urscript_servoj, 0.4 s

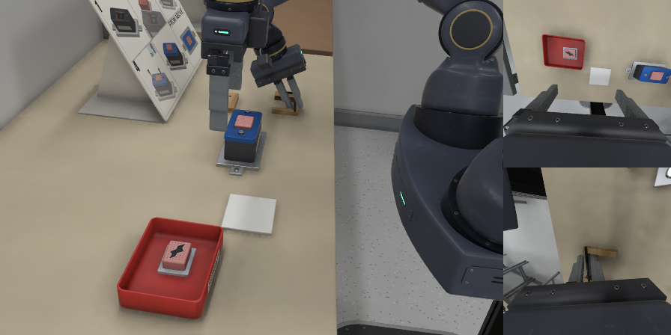R joints 21 43 14 100 -35 69 -74, 372 -280 18, -45 -1 -89, 89 4 -45, 12. L joints -12 21 2 92 -21 73 21, 460 174 232, 0 0 -100, -1 -100 0, 110. Torso joints 537. Base. Camera 376 770 521, 6 -84 -54, -99 -12 6
servoj([0.3683, 0.7436, 0.2484, 1.7451, -0.6028, 1.2088, -1.2964]) # right
rq_move(227) # right
servoj([-0.2122, 0.3663, 0.0435, 1.5976, -0.3669, 1.2812, 0.3688]) # left
rq_move(0) # left
set_torso([0.537])
set_base([0.000, 0.000, 0.0000])

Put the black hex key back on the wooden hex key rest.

servoj([0.3611, 0.7328, 0.2543, 1.7284, -0.5925, 1.2356, -1.3027]) # right
set_base([0.000, 0.000, 0.0002])
